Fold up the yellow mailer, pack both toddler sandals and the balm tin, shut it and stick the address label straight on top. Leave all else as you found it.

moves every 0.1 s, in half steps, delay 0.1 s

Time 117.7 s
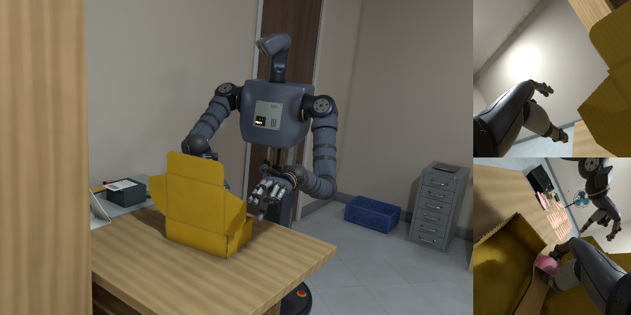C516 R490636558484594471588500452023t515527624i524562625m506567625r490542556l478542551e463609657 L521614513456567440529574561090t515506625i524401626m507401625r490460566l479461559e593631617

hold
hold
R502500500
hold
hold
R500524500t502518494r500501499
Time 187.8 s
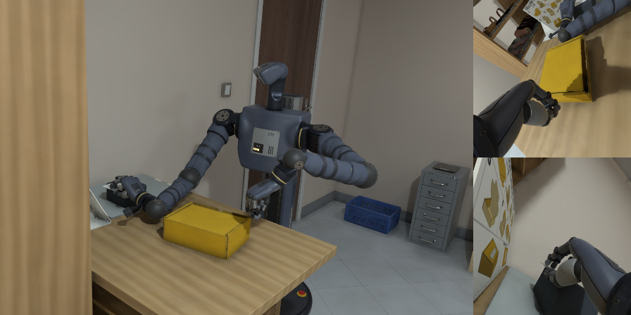C516 R392649624428539557470408524005t516536624i524556626m507556626r490540566l478539560e459649667 L525638556503600501600497507000t515456623i524451625m506452624r490460562l479461555e618607587

R500500500t500505500m500501499 Lr500500497l500499498
R500496500t500505500 Ll500499498
R500490500t501504498i499494498m500495498r500500499 Lr500499498l500499498
R500484498t501508496i498491497m499493498r500500497l501500498
R502484498t502512494i498489496m499491497 Ll500499499
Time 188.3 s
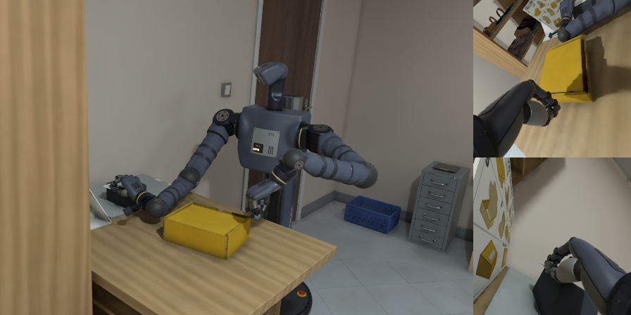C516 R392648624428539557469408524000t515541625i524555626m507556625r490540566l478539560e459649667 L525638556503600501600497507000t515456623i524451625m506452624r490460558l479460553e618607587

R502490498t502514495i498493498m500494498r500500497l501501497 Lr499499499l500499499
Rt502514495m500495498r500500497l501501497
Lr499499499
Rr500500497l500500498 Lr500498499
R502496498l500500498 L500498500
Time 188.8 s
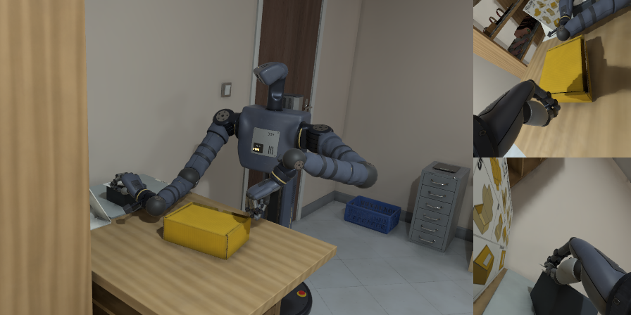C516 R391646624428539557470408524000t515541624i523552626m506552625r490540562l479540556e458648667 L525638556503600501600497507000t515456623i524451625m506452624r490459557l478458551e618607587

R502488498r500501497l500500498e502488498 L500490500e498488500
R502474498e502474498 L500474500e498474500
R502462500t502513495r500501497l500501498e500462500 L502462500e498462500
R500452502e498458500 L502452502e498456500
R500448502e498458500 L500448500e498454498
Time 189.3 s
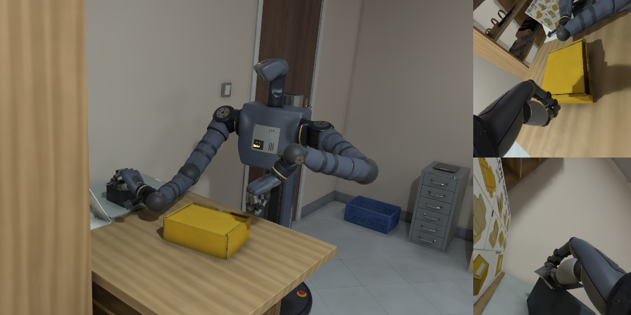C516 R392642624428539557470408524000t515541624i523552626m506552625r490541558l479540553e459643667 L525634556503600501600497507000t515456623i524451625m506452624r490457556l478458551e618602587

R500452500r500501499l500501499e498460500 L500452500e498456498
R500462500e500462500 L500462500e498462500
R500462500e500460500 L500462500e498462500
R500462500e500460500 L500462500e498460500
R500460500e500460500 L500460502e500460500
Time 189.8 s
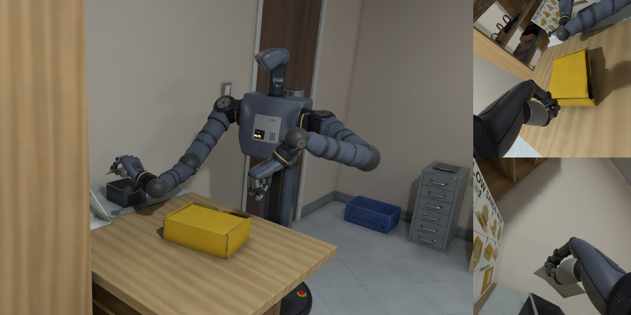C516 R392628624428539557469408524000t515541624i523552626m506552625r490542556l478542551e458632667 L525620556503600501600497507000t515456623i524451625m506452624r490457556l478458551e618590587

R500460500e500460500 L500460502e500460500
R500460500e500460500 L500462500e498460500
R500466500e502462500 L500466500e500462500
R500478500e504464500 L500476500e500468502
R502490500
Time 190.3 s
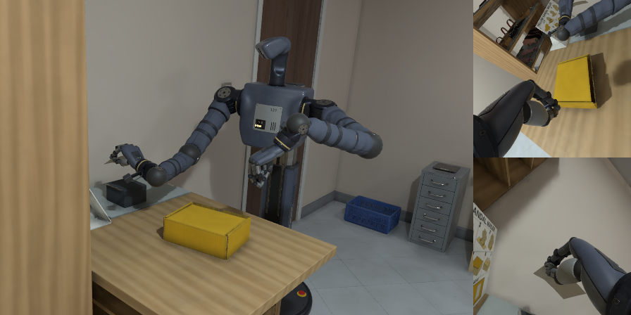C516 R392618624428539557470408524000t515541624i523552626m506552625r490542556l478542551e458621667 L525610556503600501600497507000t515456623i524451625m506452624r490457556l478458551e618579587

hold
R500500500
hold
hold
R515500487500480498500
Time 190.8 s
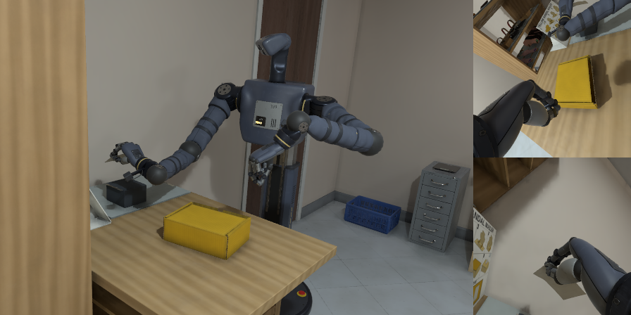C516 R392616624428539557469408524000t515541624i523552626m506552625r490542556l478542551e459619667 L525608556503600501600497507000t515456623i524451625m506452624r490457556l478458551e618577587

R531500471500462496500
R541500470500454496500
R543498470500452496500t501512496m499494497r500501499
R543500470502454496500
R541500468502454496500
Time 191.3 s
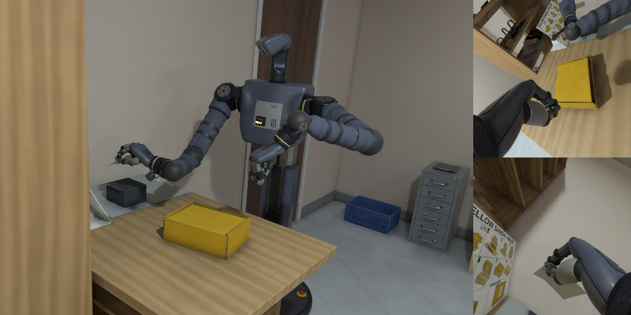C516 R400616616414542531460409513000t515541624i523552626m506552625r490542556l478542551e461628678 L525608556503600501600497507000t515456623i524451625m506452624r490457556l478458551e618577587

R539502470500452496500
R541504472500452496500
R541502474502454496500
R541500474502454496500e482508549
R539502474502452496500
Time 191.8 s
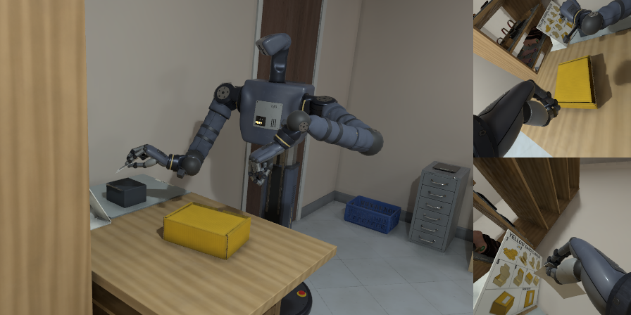C516 R411617606411545491455411492000t514541624i523552626m506552625r490543555l478542551e460635692 L525608556503600501600497507000t515456623i524451625m506452624r490457556l478458551e618577587

R537502476502452496500
R537502478502454496500
R535504477502454498500
R535506477502452498500
R535506477504452498500e456478542 L500500500
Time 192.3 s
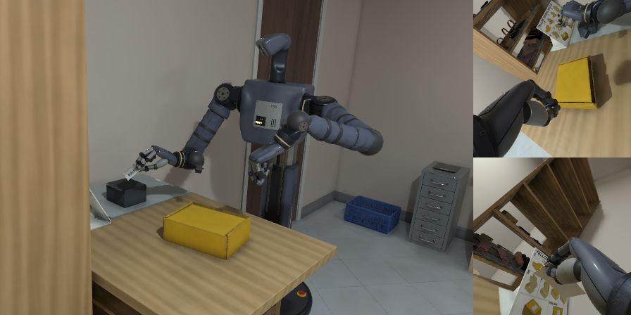C516 R421617599423549458460413472000t514541624i523552626m506552625r490543555l478542551e453635705 L525608556503600501600497507000t515456623i524451625m506452624r490457556l478458551e618577587

R537506480504452496500e454472538 L494508504
R537506480504452496500e456470534 L488518505
R537504480504452498500e457468528 L486524507
R537502480504452500500e459466522 L486528509
R537502482504454500500e461464518 L484528509
